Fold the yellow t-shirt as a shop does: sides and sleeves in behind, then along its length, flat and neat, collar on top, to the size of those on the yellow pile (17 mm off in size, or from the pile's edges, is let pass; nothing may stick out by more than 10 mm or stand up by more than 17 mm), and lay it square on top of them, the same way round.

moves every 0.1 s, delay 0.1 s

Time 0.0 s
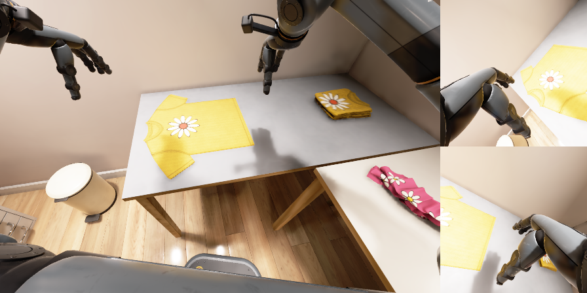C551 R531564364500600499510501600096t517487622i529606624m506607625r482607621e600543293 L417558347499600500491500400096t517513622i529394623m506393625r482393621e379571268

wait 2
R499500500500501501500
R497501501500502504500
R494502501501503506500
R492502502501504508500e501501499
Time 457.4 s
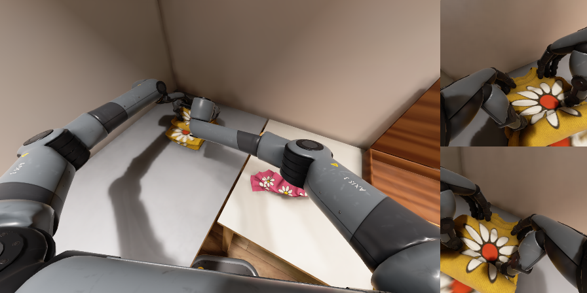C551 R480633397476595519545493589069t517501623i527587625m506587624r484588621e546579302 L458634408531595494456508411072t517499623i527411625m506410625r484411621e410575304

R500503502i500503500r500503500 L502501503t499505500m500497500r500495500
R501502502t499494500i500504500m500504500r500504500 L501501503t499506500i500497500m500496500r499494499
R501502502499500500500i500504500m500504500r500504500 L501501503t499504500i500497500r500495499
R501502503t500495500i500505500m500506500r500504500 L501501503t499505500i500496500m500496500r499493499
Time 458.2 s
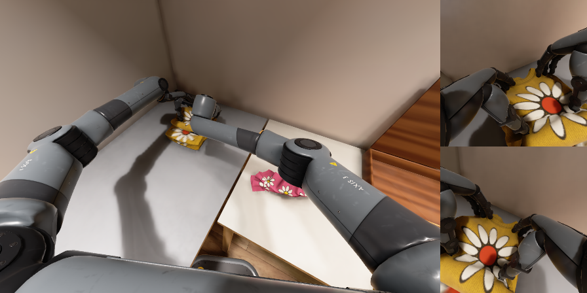C551 R481634398475595518545495589088t516493623i528596625m506599625r483596621e545579302 L459634410531595492456507410091t516509623i528401625m506402625r483400621e413575307

R500502502 L501500503500500501500
Rt500498500 Lt500501500
Rt500499500 Lt500499500
Rt500501501m500500499 L500501500r500500499
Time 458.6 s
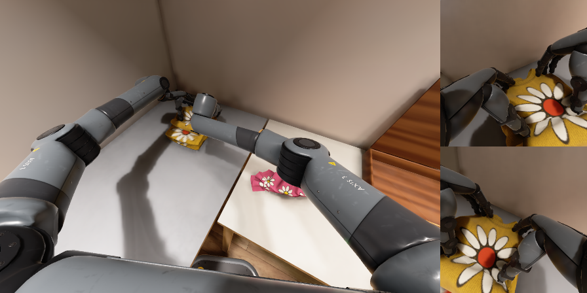C551 R481634399475595517545496589094t516490623i528599625m506603625r483599621e544578302 L459634410530595492456506410096t517512622i529399625m506398625r482397622e415575308

Rt500505501i500499500m500501500r500497500 Lt500496501i500503500m500502500r500503499
Rt500510502i500496501m500498500r500496500 Lt500490503i499507501m500505500r501508500
Rt500515503i500493501m500496501 Lt500487503i499508501m500506500r501508500
Rt501517503i499492502m500495501 Lt500491502m500504500r501507500
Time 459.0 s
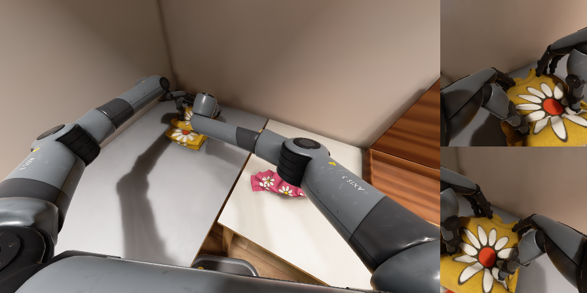C551 R481634399475595517545496589089t516495624i528597625m506602624r483596621e544578302 L459634410530595492456506410088t517507624i528404626m506402625r483402621e415575308

Lt500497501i500501500
R501503502500500500500t500512501 Li500500499m500501500r500504500
Rt500507500i500498500 Lt500501500
Rt500504500i500500499 Lt500502500i500499500
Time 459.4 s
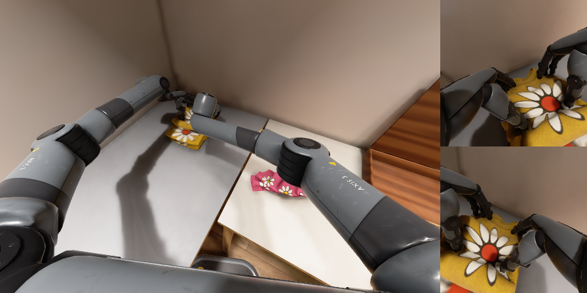C551 R481634399474595516544497590073t517505626i528591627m506599625r483595621e544578302 L459634411530595492456506410080t517503625i528407625m506404625r483408621e415575308

Rt500501500i500501499r500499500 L500502501i500499500r500502500
R501502501503500499500t500500499i500502499 L500501500502500499500i500499500r500501500
R500500500507500497500t499499499m500501499r500498500 L499499499505500497500t500502500i500497500m500498500r500497500
R499498498510500495500t499499500i500502500r500499500 L499497498508500495500t500502500i501495500m500496500r499492500
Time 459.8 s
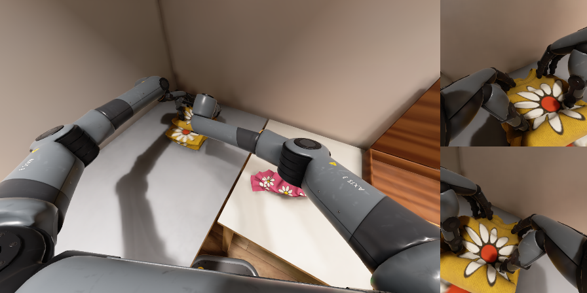C551 R481633399475595519544494590076t518503625i528592626m506598625r483595621e545579302 L459634410531595494456508410082t517504624i528406625m506405625r484410621e414575307

R499497498511500494500t499498500i500503500r500501500 L498496498510500495500t500502500i501495500m500495500r499491500
R499496498511500494500t499495499i500504499r500504500 L498496498510500495500t500502499i500497499
R499497498511500494500t499494498i500504499r500505500e503501500 L498496498510500495500r500497500
R499497498511500495500t499493498i500504499 L499496498510500495500t499503499r500498500e487506488
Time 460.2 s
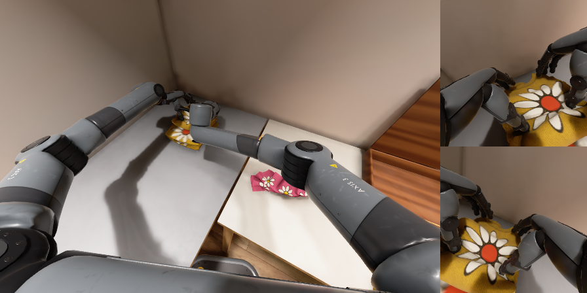C551 R481631398483593533543476587081t517500625i528596625m506599624r483596621e547580302 L459632410537593507457524413089t518506624i528401625m506400625r483400621e408578302

R499496498511500495500t499493499 L499496498510500495500i500499500r500499500e489506489
R499496497510500494500t499493499i500502500m500501500r500502500 L499497498510500495500t499502500i500498500m500499500r500499500e491508488
R498496497510500494500t499494499 L498496498510500495500
R498497498508500496500t499495499 L498497498508500496500t499500500
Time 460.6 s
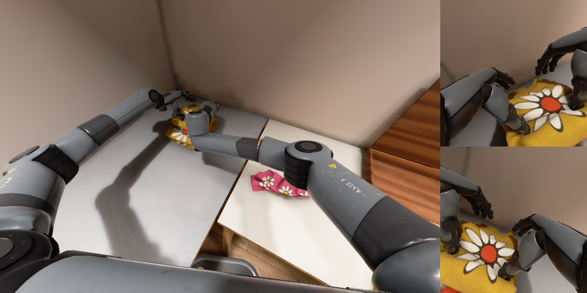C551 R481628398490587547540460582089t517494624i528600625m506600624r483600621e548580302 L458629409544588520459539417093t517509623i529399625m506399625r483399621e403580297

R499500499505500498500t499496499
R500501500 L500500500502500499500
hold
hold
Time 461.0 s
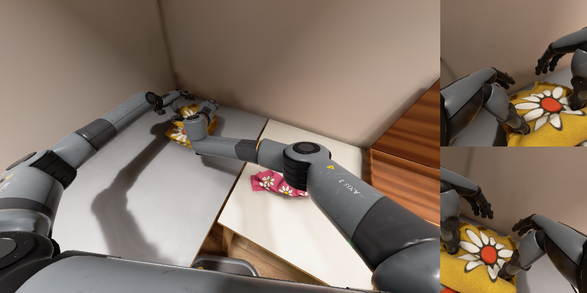C551 R480628398492584553539454579091t517492623i528600625m506600624r483600621e547581301 L458628409546585525461545420094t517509623i529398625m506399625r483399621e402583295

R500502499499500500500t500501500i500499500m500499500r500497500 L499502499499500500500t499496501i500502501r500503500
R500503499t500506501i500497500m500498500r501494500 L499503498t499494502i500503501m500501500r501506500
R499503498500500500500t500502500m500497500r500499500 L499502497501501500500t499497500i500503500m500502500r500502500
R498502497502500499500t500504500i500495500m500494500r500496500 L498501497503501499500t499496500i500504500m500504500r500505500
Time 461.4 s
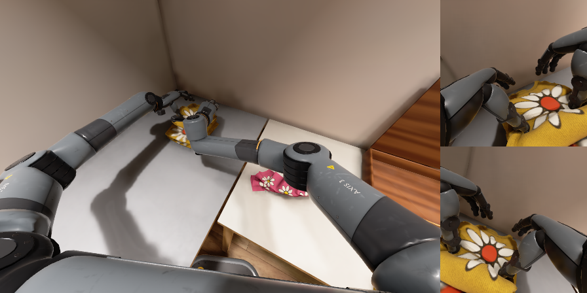C551 R480628397492585552539455580086t517495624i528598625m506599624r483596621e547581301 L458629409546585524461544419089t517506624i528400625m506399625r483403621e401583295

R498502497504500498500i500495500r500496500 L498501497504500498500t500495500m500505500
R498502497505500498500t500503500i500495500m500495500r500496500 L498502496505500497500t499493500i500503500m500505500r500505500
R498502497505500498500t500504500i500495500m500495500r500496500 L498502496505500497500t499495499i500503500m500505500r500504500
R498502497504500497500i500495500m500495500r500496500 L499502497505500497500t499494499i499506500m500505500r500505500
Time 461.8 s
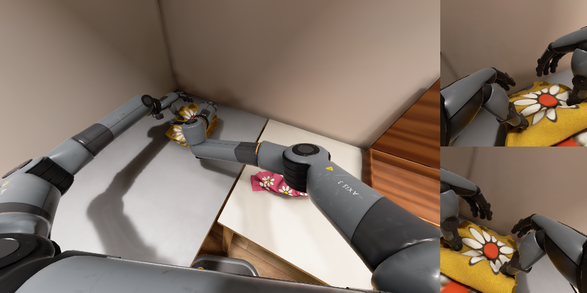C551 R480628396494582557538450577076t517499624i528592625m506593624r483593621e547582301 L457629407548582529462550422078t518500625i528405625m506405625r483407621e400585292

R498503498504501497500t500503500i500495500m500495500r500496500 L499502497505500498500t499499499i500503500m500505500r500505500
R498503498505500498500t500505500i500495500m500495500r500496500 L499502497505500498500t499497500i500505500m500505500r500505500
R498503497505500498500t500503500i500495500m500495500r500496500 L499502497505500497500t499496500m500505500r500505500
R499504497505500497500t500505500i500495500m500495500r500496500 L499503496506500496500t499493500i500505500m500505500r500505500
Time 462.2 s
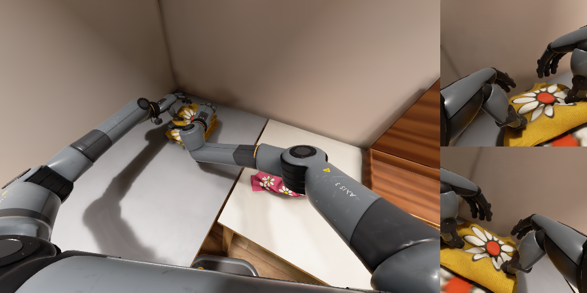C551 R479628394496579562536444574065t517505624i527586625m506586624r484588621e546583301 L456629406551579535463557426069t518496624i527410625m506411625r484413621e400589288

R498504497506501497500t500508500i500495500m500495500r500496500 L499504496507501496500t499491500i499509500m500505500r500505500
R498504497506501497500t500505500i500495500m500495500r500495500 L498504496507500496500t500495500i499510500m500505500r500505500
R498504497506500497500t500503500i500495500m500495500r500495500 L498503496507500496500t500497500i499509500m500505500r500505500
R499504497505500497500t500503500i500495500m500495500r500495500 L498503496506500497500t500497500i500504500m500505500r500505500
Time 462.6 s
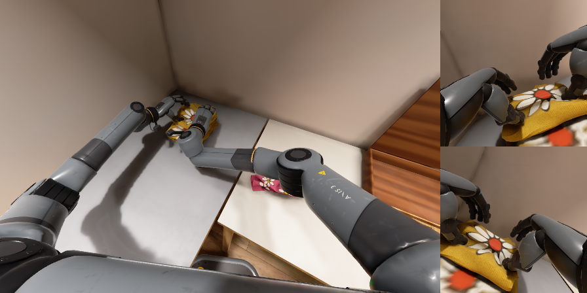C551 R478629393500574568534436569051t517512624i527580625m506580624r484583621e545584299 L455629403555572542467565432052t517488624i527420625m506417625r484419621e401595284

R500503498504500498500t500503500r500495500 L499503497505500498500t499497500i500503500m500505500r500504500
R500503500t500503500r500496500 L499503499503500498500t499497500m500505500
Rt500502500i500498500r501493500 L500502501500500499500t500497499i500505499m500501499r501506500
R501502502498500501500t500506499i500495499m500498500r501493500 L501502502497500501500t500491498i499509498m500503499r501507500
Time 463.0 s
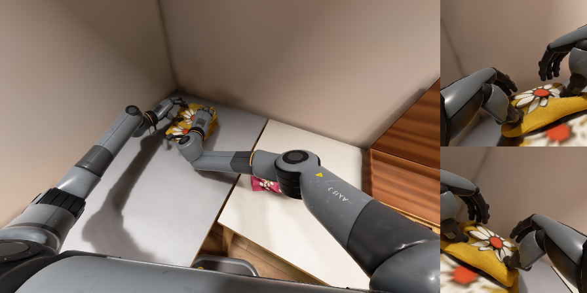C551 R477629392501570571533433566043t518517624i526576625m506576624r485577621e544585299 L455630402557568546469570436043t517483624i526424625m506423625r485424621e404600281

R502502503495500502500t499500500i500501500m500500501r500501500 L502501503495500503500t500489498i499510498m500504499e491484508
R502501504492500504500t499498500m500501500 L503501504492500504500t500493499i500505499m500503500
R501501504490500505500t499496500 L503501504490500505500t500499500i500499500m500501500r500499500
R502502504489500506500t499495500i500502500e505494505 L502501503488500506500t499506501i501494501m500498500r500496500
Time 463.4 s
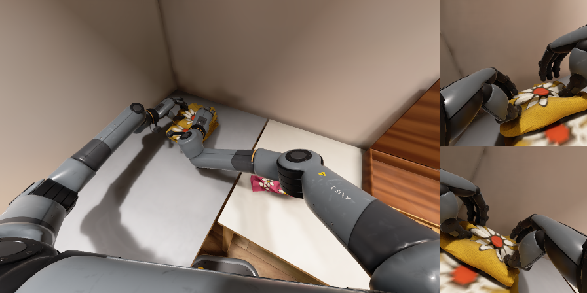C551 R478630392498577564535440572040t517519623i526576625m506576625r485576621e545585299 L456631403554575539466562429027t518473622i525433623m506426624r485430621e401595283

R503502504488500506500m500501500r500501500 L502501504487500507500t499510502i501491502m500497501r499493500
R503503505487500506500t499494500i500502500m500501500r500501500 L502502505486500507500i501493501m500498501
R502504504486500507500i500501500 L502503505485500507500t500509501i501495500m500497500r500495500
R502503504486500507500t498493500i500502500m500502500r500502500 L502503505485500508500i500498500m500499500r500498500
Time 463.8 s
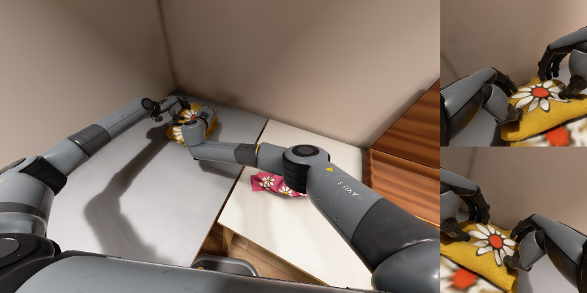C551 R478631394490587549540458582043t517518623i526577625m506577624r485577621e547583300 L456632404546586523460543419040t517480624i526424625m506424625r485424621e398583291

R502504504486500507500t498493501i500501500 L502503504486500508500t500509500i500497500m500498500r500496500
R502504504487500506500t498492501i500502500m500502500r500502500 L502504504487500507500i500498500r500497500
R501504503489500505500t499492501i500501500 L502504504488500506500t499508500i500498500m500497500r500496500
R501504502491500504500t499491500i500502500m500501500r500502500 L502504503490500505500t499508500i500498500m500496500r500496500
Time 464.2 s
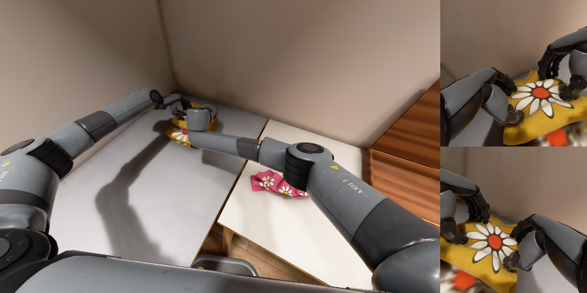C551 R479632395481593531543480588048t517515624i526579625m506579624r485579621e548581301 L456633406537593505457522412047t517486624i526421625m506422624r485421621e402576298

R501504502493500503500i500501500m500501500 L501503503493500504500i500498500m500496500r500496500
R500503502495500502500t498491500i500502500m500502500r500502500 L501503502495500503500t499507500i500497500m500495500r500495500
R500502502497500501500m500502500 L501503502496500501500
R500502502t498492499i500503500m500504500r500503500 L501503502t500506499i500497500m500494500r500495500
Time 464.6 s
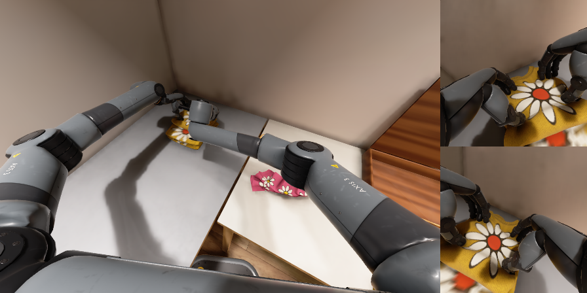C551 R479633395477595522544490589054t517511624i527581625m506581624r484581621e547580302 L457633406532595496457510411056t517491624i527419625m506418624r484417621e407574303

R501502502499500500500t499493499 L501503502499501501500m500495501
R501502502t499492499i500504500m500505500r500503500 L501503502t500506499i500496500m500493501r499494500
R501502503499500500500m500505500 L502503503499500500500m500493501
Rt499493499i500505500m500506500r500504500 L502503503499500500500t499506500i500496500m500491500r499493500
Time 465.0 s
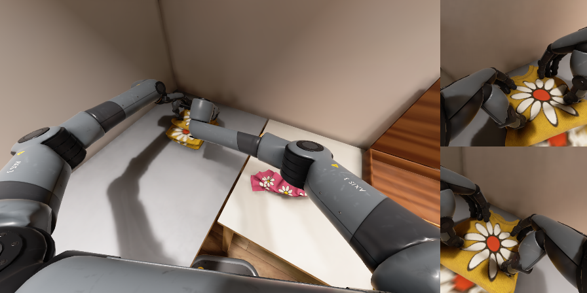C551 R480633396476595520544492589062t517506623i527584625m506585624r484584621e546580302 L457634407531595494456508411062t517495623i527416625m506415624r484413621e408574304

R500502503t499494500m500505500 L502503503499500500500t499506500i500496500m500490500r499493500
R501502503500500500500t499493500i501506500m500506500r500505500 L502503503499500500500t499506500i500496500m500491500r499493500
R501501503i500505500 L503503504t500507500i501494500m500492500r499493500
R501502503500500500500t500493499i501507500m500506500r500505500 L503502504499501500500t500507500i501494500m500493500r499493500
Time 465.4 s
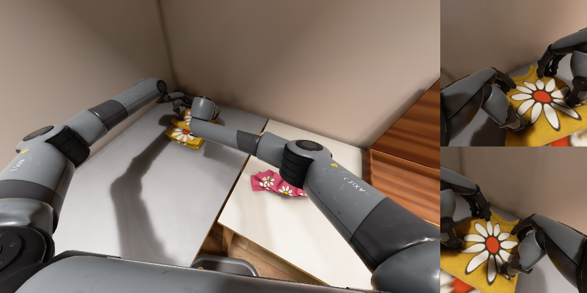C551 R480633397476595519544493589073t516501623i527589625m506591624r484588621e546580302 L457634408530595493456507410072t517498623i527412625m506407624r483408621e410573306

R501502503i500504500m500502500 L503502504t500509499i501492499m500491500r499493500
R501501503500500500500t500492499i500504500m500502500r500505500 L502502504i500495500m500490500
R501501503 L502502503500500500500t499509499i500496500m500492500r500498500
R501501503 L501501503m500501500r500502500
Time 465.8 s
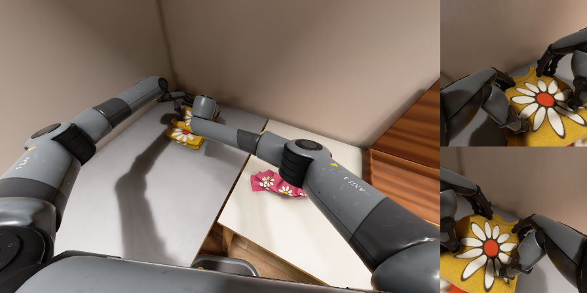C551 R481633398475595518544494590082t517496623i528595625m506595624r483593621e545579302 L458634409530595491456506410088t517506623i528403624m506398624r483400621e413573307

Rt500498500m500502501 L501500502t499504499m500504500
Rt500499500 Lt500494501i500503500m500501500r500505500
Rt500500501 Lt500486503i500506501m500501501r500504500
Rt500505501i500499500m500499500r500496500 Lt500480503i499509501m500503501r500504500
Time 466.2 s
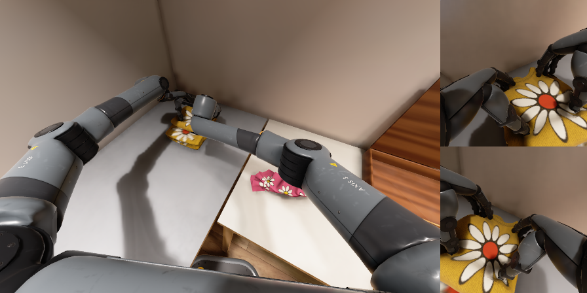C551 R481633399475595518544494590085t517494623i528595625m506596625r483595621e545579302 L459634410530595491456506410089t517508623i528404625m506399624r483403621e414573308

Rt500510502i500496501m500497500r500495500 Lt500484502
Rt500516501i499492501m500495500 Lt500491500i500503500m500502500
Rt500517501i499492501m500495500 Lt500498500r500502500
Lt500501500i500499500r500503500
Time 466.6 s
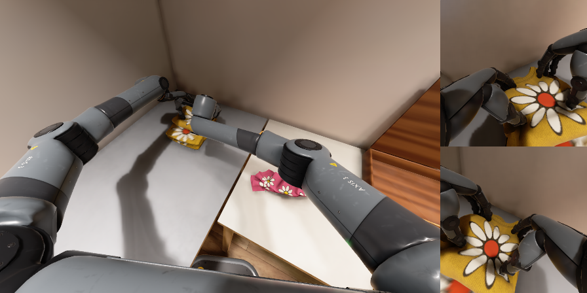C551 R481633398475595518544494590072t517503625i528590626m506593625r484590621e545579302 L459634410530595492456506410070t517493625i527411626m506402625r483406621e414573308

Ri500497500m500497500r500498500 Lt500501500m500501500r500503500
Rt500504499r500497500 Lt500501499i500499500
Rt500500499i500500499r500497500 Lt499502499i500499500
Rt500498499r500496500 Lt499503499i500498499m500499499
Rt500500499i500499499m500497499r500495500 Lm500500499r500501500
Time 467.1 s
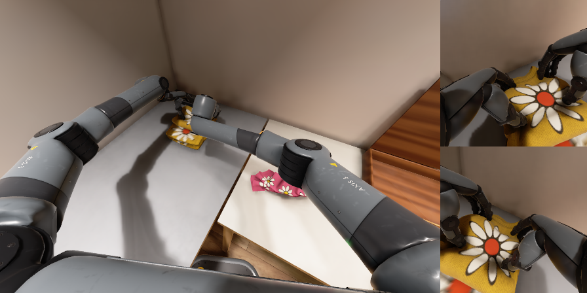C551 R481633398475595518544494590062t517510624i527587626m506590625r484588621e545579302 L459634410530595492456506410073t517496624i527410626m506403625r483409621e414573308

Rt500500499r500495500 Lr500502500
Rm500497500r500496500 Lm500501500
Rt500501500i500498500m500497500r500496500 Li500501500r500502500
Rm500497500
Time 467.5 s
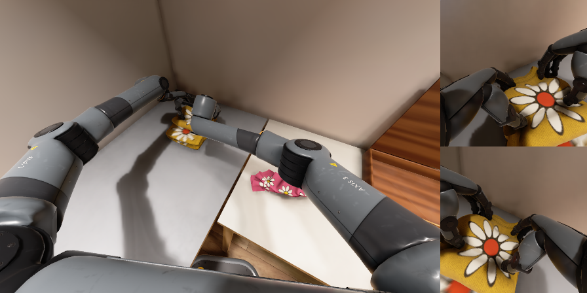C551 R481633398475595518544494590063t517507623i527586625m506587624r484582621e545579302 L459634410530595492456506410075t517497624i528408625m506403624r484410621e414573308

R500498500i500499500m500498500 L500498500
R500491501t499497500i500504500m500503500r500505500 L500491500
R500486501r499508500e505492504 L500486500
R500484500t499490500i501510500m500510500r499515500 L500483499501500499500
